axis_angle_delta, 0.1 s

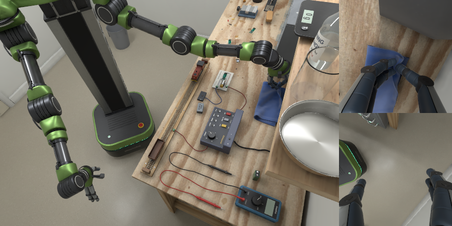R 686 -133 717, 0 0 -100, 97 -26 0, 126, tips 0 -75 146, 12 74 147, -12 74 147. L 622 842 905, 6 23 -97, 52 83 23, 0, tips 0 9 145, 12 -6 147, -12 -4 147. Camera 1125 213 1741, -55 10 -83, 33 94 -11

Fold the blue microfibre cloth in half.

right position: 0.0 0.0 0.0
left position: 0.0 0.0 0.0; rotation: 0.07 -0.83 0.56 0.1; thumb: 0.0 -1.0 -0.5; index: 0.0 0.8 -0.4; middle: 0.0 0.8 -0.4
